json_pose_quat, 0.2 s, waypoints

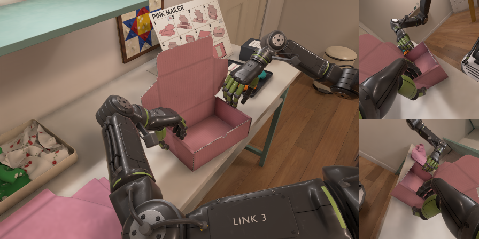R 445 -138 86, 4 25 -97, 16 95 25, 36, tips 15 21 124, 21 72 125, 5 73 126, -13 73 122, -28 74 109. L 491 138 78, -4 -24 -97, 17 96 -24, 35, tips 15 -22 124, 21 -71 125, 4 -71 125, -13 -73 122, -27 -74 109. Base. Camera 135 528 596, 50 -58 -64, -76 -65 0
{"right": {"position": [0.445, -0.138, 0.086], "rotation": [0.012, 0.081, 0.988, 0.127], "gripper": 0.036, "thumb": [0.015, 0.021, 0.124], "index": [0.021, 0.072, 0.125], "middle": [0.005, 0.073, 0.126], "ring": [-0.013, 0.073, 0.122], "little": [-0.028, 0.074, 0.109]}, "left": {"position": [0.491, 0.138, 0.078], "rotation": [0.009, -0.087, -0.989, 0.122], "gripper": 0.035, "thumb": [0.015, -0.022, 0.124], "index": [0.021, -0.071, 0.125], "middle": [0.004, -0.071, 0.125], "ring": [-0.013, -0.073, 0.122], "little": [-0.027, -0.074, 0.109]}, "base": [0.000, 0.000, 0.000]}

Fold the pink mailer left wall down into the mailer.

{"right": {"position": [0.469, -0.143, 0.081], "rotation": [0.005, 0.048, 0.991, 0.123], "gripper": 0.037, "index": [0.021, 0.072, 0.126], "middle": [0.004, 0.071, 0.126], "little": [-0.028, 0.075, 0.109]}, "left": {"position": [0.493, 0.142, 0.076], "rotation": [0.008, -0.050, -0.991, 0.122], "gripper": 0.032, "index": [0.021, -0.070, 0.125], "middle": [0.004, -0.069, 0.125]}}
